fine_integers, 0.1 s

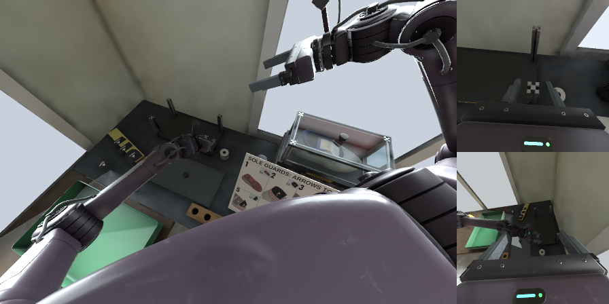R 449 -243 1377, 56 63 -54, 72 -69 -7, 110. L 594 -98 984, 53 -52 -67, -70 -72 0, 51. Base. Camera 120 -27 1624, 49 -18 -85, -35 -94 0
44882,-24296,137737,-22565,-9095,-11908,11000,59376,-9783,98371,24286,-9863,10798,5054,0,0,0

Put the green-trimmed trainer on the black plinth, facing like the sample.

44105,-26587,136139,-23131,-8409,-12138,11000,58823,-9201,100756,24290,-9863,10797,5054,15,-8,5
